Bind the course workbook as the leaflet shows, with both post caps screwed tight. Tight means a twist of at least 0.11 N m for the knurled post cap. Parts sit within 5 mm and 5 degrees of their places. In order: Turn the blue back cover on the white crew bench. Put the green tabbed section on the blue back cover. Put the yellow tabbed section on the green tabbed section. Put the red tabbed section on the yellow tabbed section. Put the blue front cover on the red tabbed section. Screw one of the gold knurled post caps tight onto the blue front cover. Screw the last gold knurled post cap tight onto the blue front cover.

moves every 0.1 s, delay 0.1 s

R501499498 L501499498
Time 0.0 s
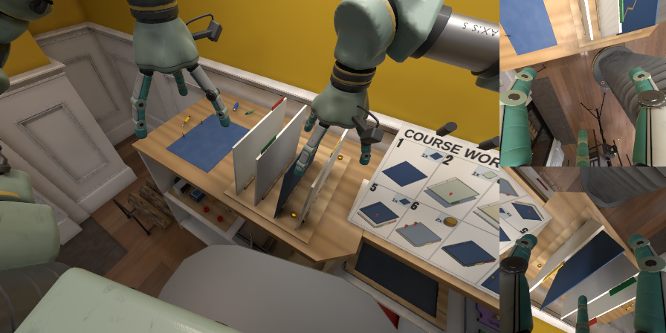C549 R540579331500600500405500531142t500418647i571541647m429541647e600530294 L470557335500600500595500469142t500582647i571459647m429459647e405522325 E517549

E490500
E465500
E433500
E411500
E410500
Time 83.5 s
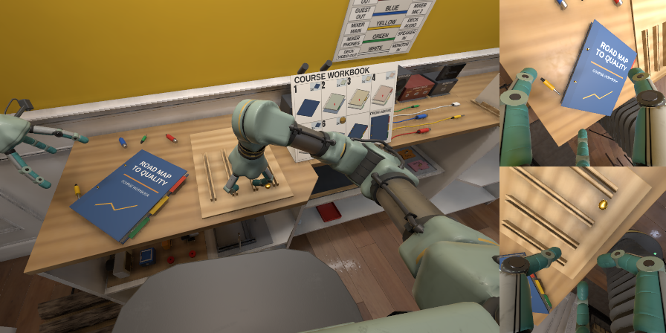C549 R499620343489599513531516406053t500458644i526515633m473515633e569587326 L370605352539591517581458541142t500582647i571459647m429459647e368555274 E491549

R547533530489506491500t500513490i497498500m504498500e516512491
R539530523492504493500
R528522516t500507498m502499500
R516513509498501498500t500498503i497498499m503498499
R508506504t500502500i489494494m511493494
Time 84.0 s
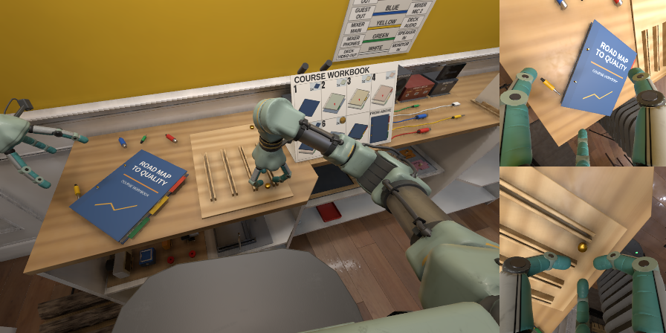C549 R515632353499600500526500403036t500473633i522512633m478513633e576591322 L370605352539591517581458541142t500582647i571459647m429459647e368555274 E491549

Rt500499499i500501500m499500500
Rt500504498i502502501m497502501
Rt500502499
hold
hold
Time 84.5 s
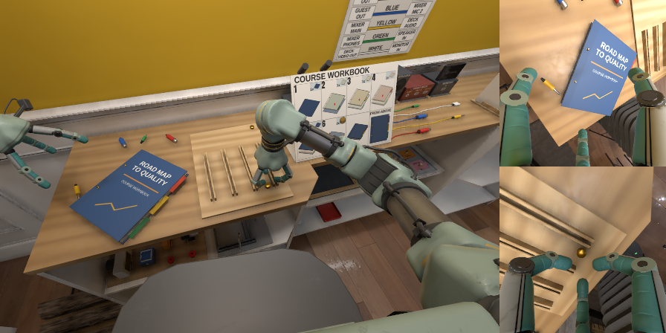C549 R516633353500600500525500403034t500475632i521512632m478513632e577592322 L370605352539591517581458541142t500582647i571459647m429459647e368555274 E491549

R501511499500502500500t500499500i502501500m499501500
R501523499500504500500
R500530499
R500528499
R500521499
R501515499
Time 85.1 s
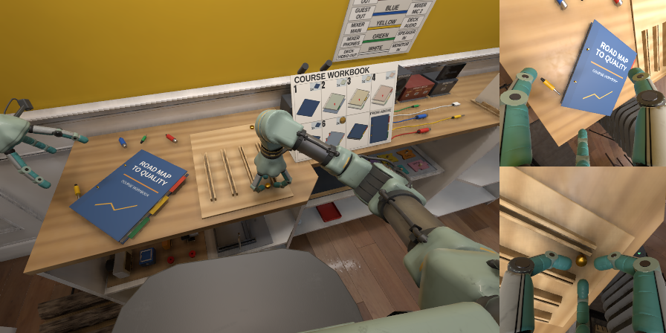C549 R516642353500600499522500402036t500474632i523513632m477513632e575599318 L370605352539591517581458541142t500582647i571459647m429459647e368555274 E491549

hold
hold
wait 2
Ri500500501
Rt500505501i497498501m503498501
Rt500512500i490494500m510494500
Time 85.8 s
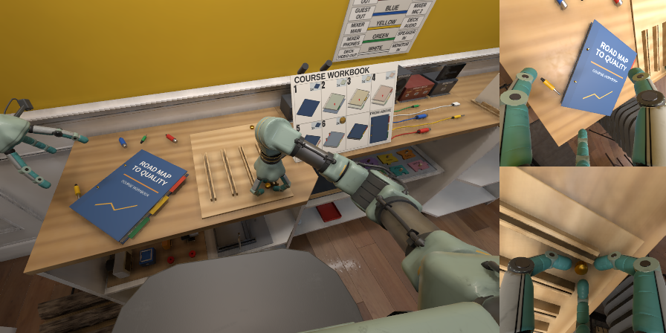C549 R516645354500600500522500402036t500474632i523513632m478513632e575601317 L370605352539591517581458541142t500582647i571459647m429459647e368555274 E491549

Ri490494500
Rt500500499i499499499m501499499
Rt500500499i497498498m503498498
Rt500502498i496497497m504497497
Rt500503499m505497498
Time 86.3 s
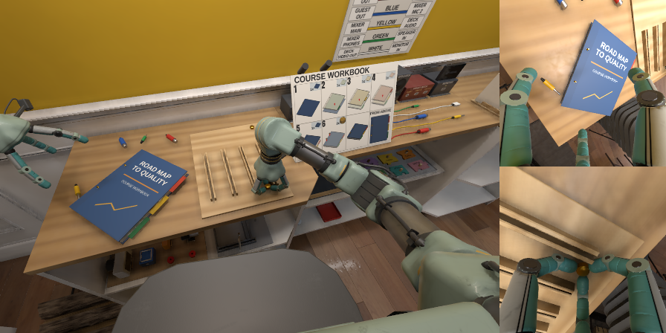C549 R516645353500600500522500402019t500482632i515509631m485509631e575601317 L370605352539591517581458541142t500582647i571459647m429459647e368555274 E491549

R501495498i497498499e496500501
R501491498t500502500m501500500e497498502
R500487498
R500484499t500503499i497498499m502499499
R500480499
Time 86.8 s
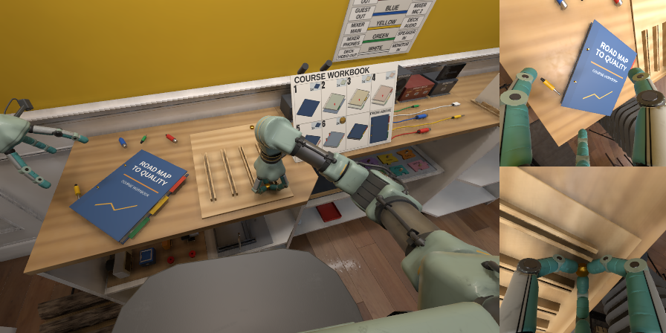C549 R516643353500600500522500402015t500484632i513508631m487507631e575600318 L370605352539591517581458541142t500582647i571459647m429459647e368555274 E491549

R501476500m503498499
R501469499
R501462499
R502457499i496497498
R502454499t500503498
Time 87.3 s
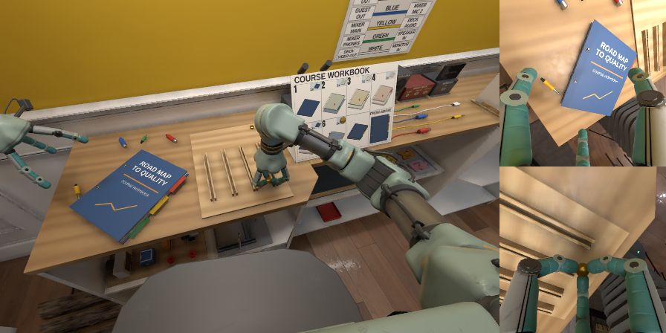C549 R516634353500600500522500402014t500484632i513508632m488507631e577593322 L370605352539591517581458541142t500582647i571459647m429459647e368555274 E491549

R502454499e502463514
R502457498m503498498e501466512
R502468498i496497497
hold
hold
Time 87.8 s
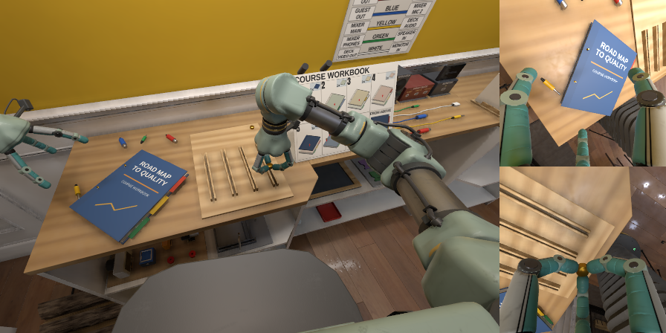C549 R516617353500600500522500402014t500484632i513508632m488507631e579578327 L370605352539591517581458541142t500582647i571459647m429459647e368555274 E491549

hold
hold
Rt500504498
Rm504498497
hold
R501499499
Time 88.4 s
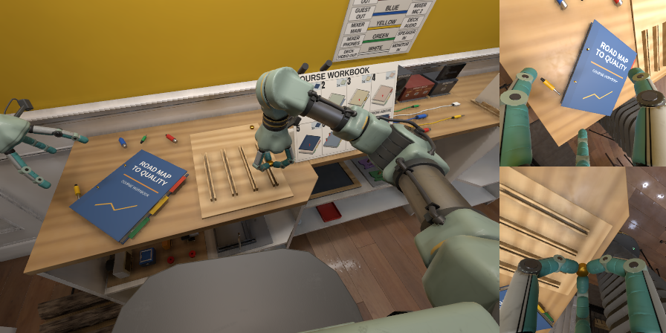C549 R516615353500600500522500402014t500485632i513508632m488507631e579577327 L370605352539591517581458541142t500582647i571459647m429459647e368555274 E491549

hold
Ri495496497
hold
hold
B501500502
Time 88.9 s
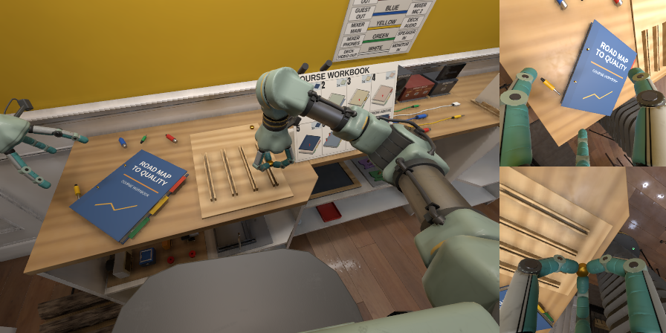C549 R516615353500600500522500402014t500484632i513507632m488507631e579577327 L370605352539591517581458541142t500582647i571459647m429459647e368555274 E491549

B502501510
B504503521
B507505533
B510507544
B512509554
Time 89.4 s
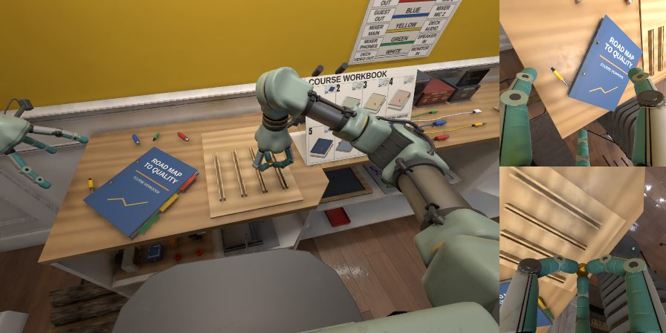C549 R516615353500600500522500402014t500484632i513507632m488507631e578577328 L370605352538591517581458541142t500582647i571459647m429459647e367555274 E491549

B513510562
B515511569
B516512575
B516513579
B517514581
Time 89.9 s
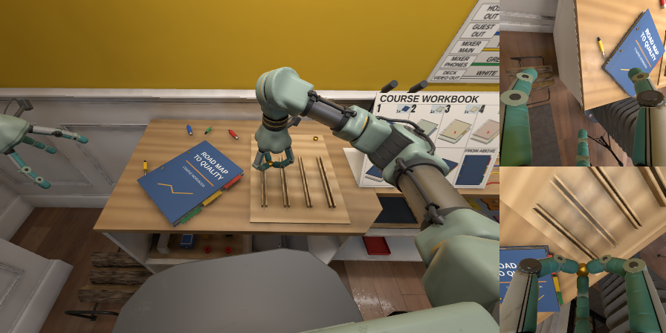C549 R516615353500600500522500402013t500484632i513507632m488507631e582577324 L370605352538591517581458541142t500582647i571459647m429459647e370555277 E491549

B517514581
B517513580
B516512577
B515512573
B514511566
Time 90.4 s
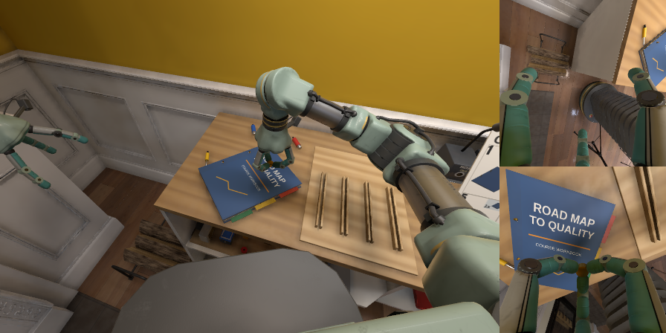C549 R516615353500600500522500402013t500484632i513507632m488507631e582576324 L370605352539591517581458541142t500582647i571459647m429459647e370555276 E492549

B513509558
R501499499i495496496m503497498 B511507550
B508506540
B506505529
B504503517
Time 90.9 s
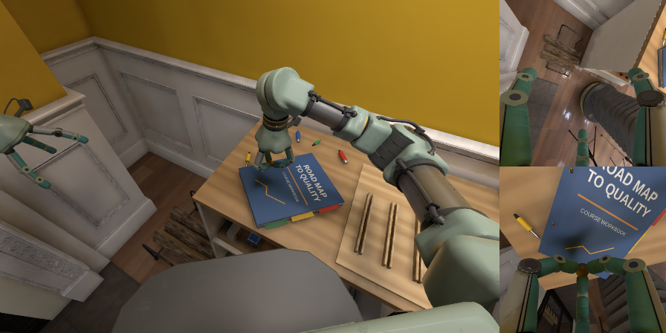C549 R516616353500600500522500402013t500484632i513507631m488506631e581577326 L370605352539591517581458541142t500582647i571459647m429459647e369555274 E492549

hold
hold
hold
hold
hold
